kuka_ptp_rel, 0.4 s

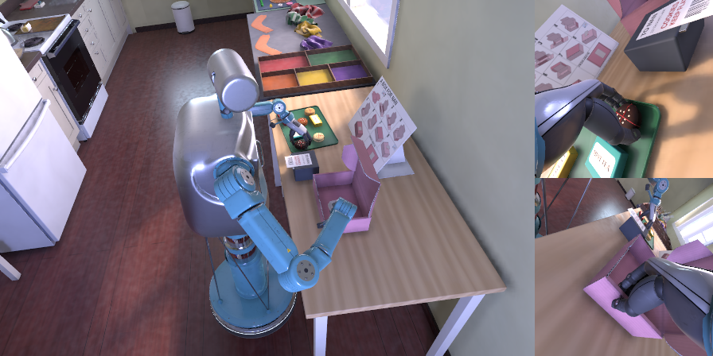R joints 42 48 -58 112 73 -57 -44, 397 -136 66, 14 0 -99, 2 100 0, 4, tips 16 32 124, 23 51 126, 4 52 125. L joints -20 44 18 107 68 -58 -38, 350 413 21, 1 0 -100, -86 50 -1, 51, tips 16 -17 124, 21 -83 126, 4 -82 126. Torso joints 343. Base. Camera 133 -968 1166, 2 72 -70, 99 -11 -9

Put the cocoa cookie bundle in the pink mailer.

R: PTP_REL {A1 0.00, A2 0.05, A3 0.03, A4 -0.02, A5 0.10, A6 0.01, A7 -0.08}
R: GRIP(5.0)
R: SET_thumb({thumb_x -0.5, thumb_y -20.8, thumb_z 6.5})
R: SET_index({index_x 3.1, index_y 12.6, index_z 5.0})
R: SET_middle({middle_x -0.5, middle_y 6.3, middle_z 2.9})
L: PTP_REL {A1 -0.55, A2 3.64, A3 4.29, A4 7.75, A5 0.74, A6 -4.96, A7 8.36}
L: GRIP(36.4)
L: SET_thumb({thumb_x -0.4, thumb_y -1.3, thumb_z -0.1})
L: SET_index({index_x -0.2, index_y 1.0, index_z -0.6})
L: SET_middle({middle_x -0.1, middle_y 1.0, middle_z -0.2})
